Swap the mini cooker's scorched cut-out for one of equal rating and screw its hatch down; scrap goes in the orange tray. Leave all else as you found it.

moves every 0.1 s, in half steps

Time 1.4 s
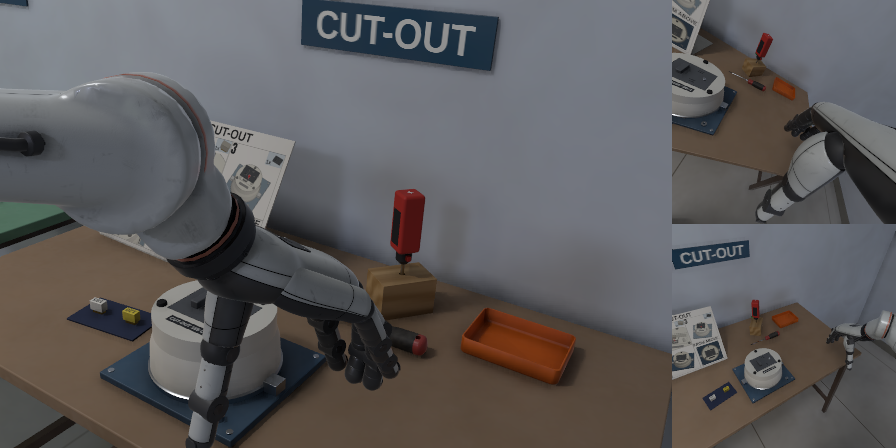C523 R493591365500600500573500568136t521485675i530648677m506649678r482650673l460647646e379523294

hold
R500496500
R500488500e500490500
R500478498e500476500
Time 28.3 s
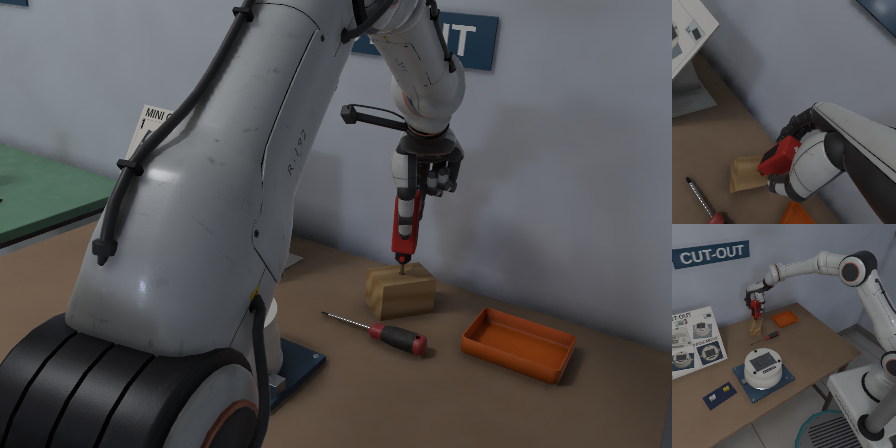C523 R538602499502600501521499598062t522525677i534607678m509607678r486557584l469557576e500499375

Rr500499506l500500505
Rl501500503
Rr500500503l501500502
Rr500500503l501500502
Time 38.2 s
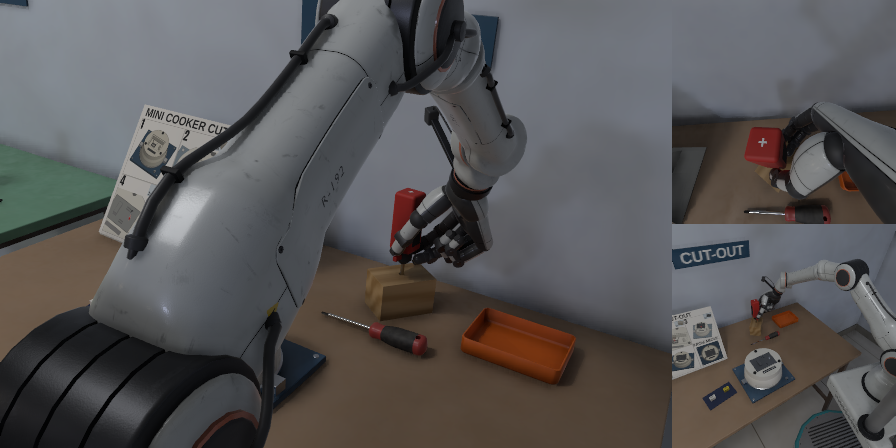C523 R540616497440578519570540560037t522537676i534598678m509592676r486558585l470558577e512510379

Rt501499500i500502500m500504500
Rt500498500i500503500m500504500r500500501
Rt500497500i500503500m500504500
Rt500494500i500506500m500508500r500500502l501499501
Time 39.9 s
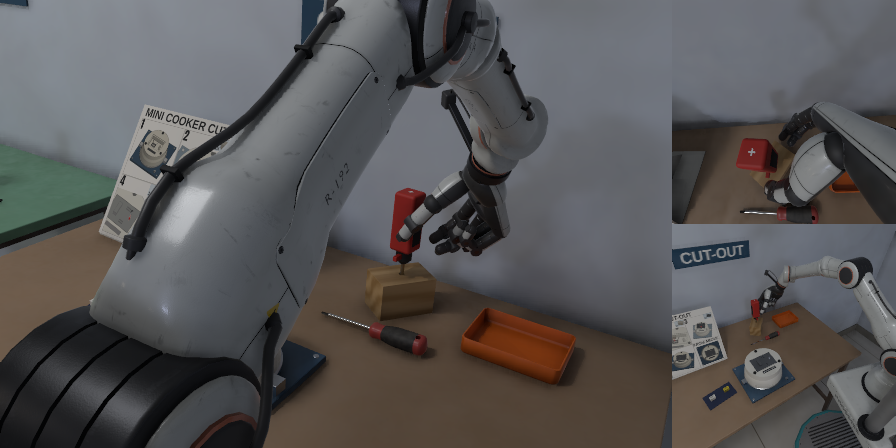C523 R546607495440578519570539559080t521516677i534617678m509617678r486557594l470555585e514508376

R544440482
R538448485
R531458488
R516478493
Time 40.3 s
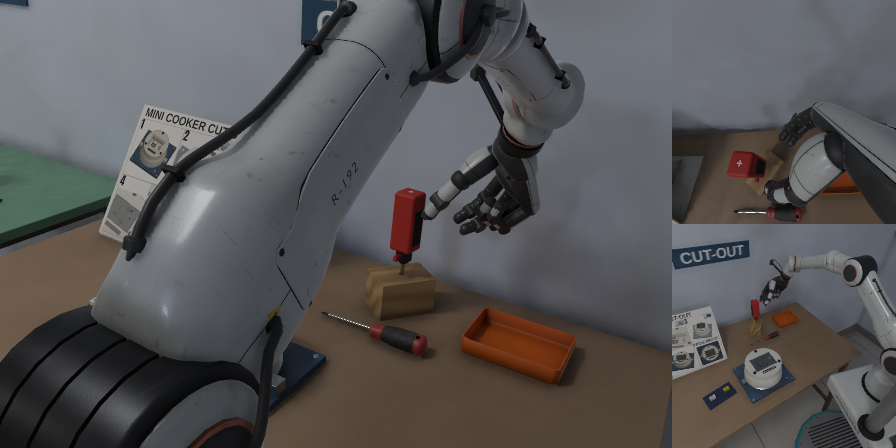C523 R555596492440578519570540559080t521516677i534617678m509617678r486557594l470555585e517507373

hold
hold
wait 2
Rt500499500i499502500m500499500
Rt500493501i497510502m499486496
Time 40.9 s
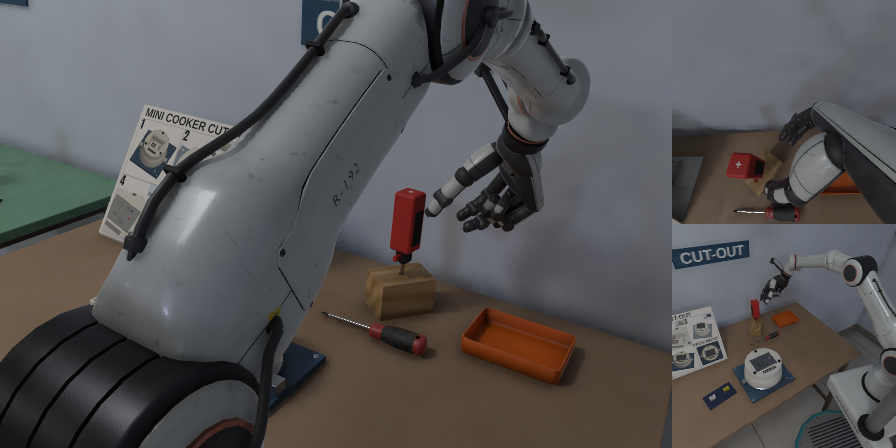C523 R556596492440578519570540560080t521516677i534617678m509617678r486557594l470555585e517507373

Rt500482501i493518501m498458472
Rt500476500i492526499m499450445
Rt501482499i492517498m501464442
Rt500486497i494511497
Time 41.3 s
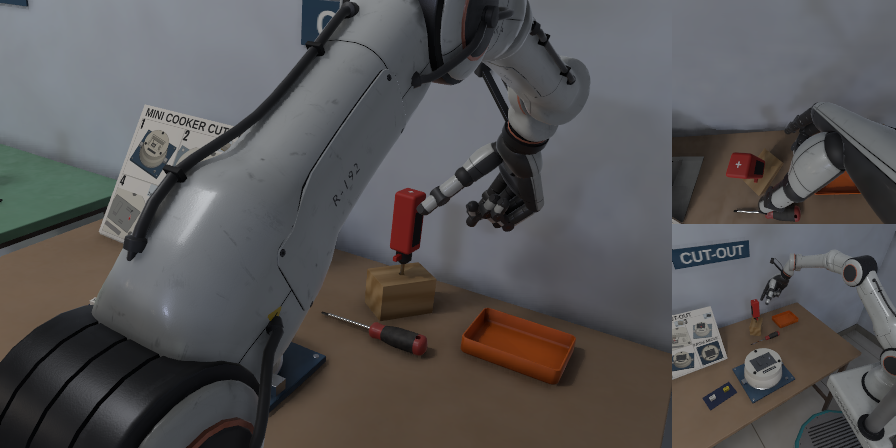C523 R556596492440578519570540560092t521491677i525645678m508564624r486557594l470555585e517507373

Rt500493498m501497486
Rm501500493
Rm500501494
Rt500503501i500499500m500501496
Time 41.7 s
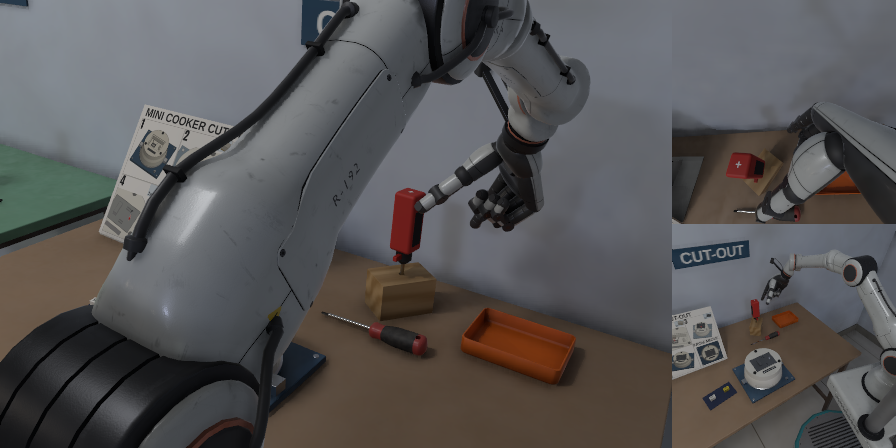C523 R556596492440578519570540560100t521484675i521648676m509561607r486557594l470555585e517507373

R490498490498504498500t500511502i500494502
R474500479495510495500t500516501i500489501
R450502464491516492500t500513500i500485501
R432504452488522489500t500510500i500488500
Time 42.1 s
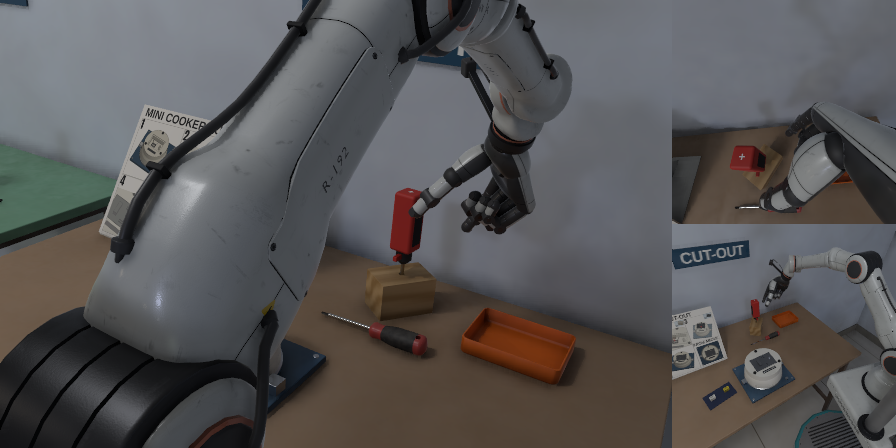C523 R550596488443580521575539553078t521500677i521635678m509562606r486557594l470555585e512500370

R419506445486528487500t500510500i500489500
R414508442484530487500t500513500i500488500
R411510444482528486500t500511500i500488500
R411510446482528486500t500510500i500488499
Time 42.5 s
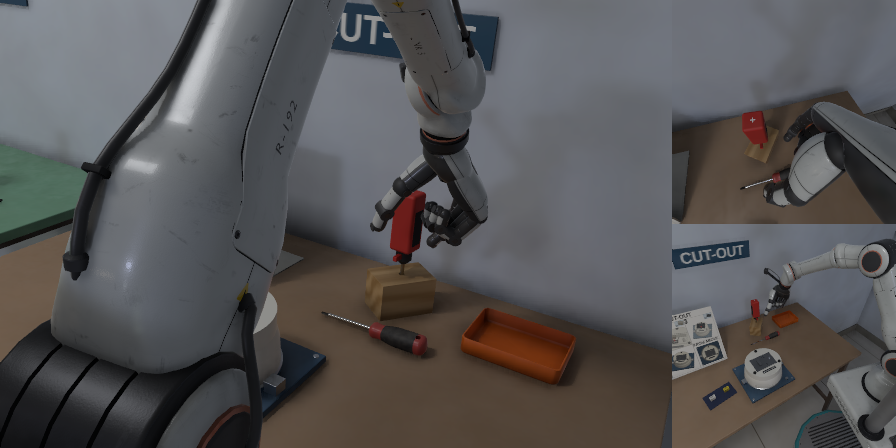C523 R533599477456587524588536531057t521513677i521620678m509562606r486557594l470555585e497486361

R410508448482530488500t500509496i500488491
R406510449480530488500t500509490i501488485
R402510450480530486500t501510484i502489481
R401510452481532484500i502490487
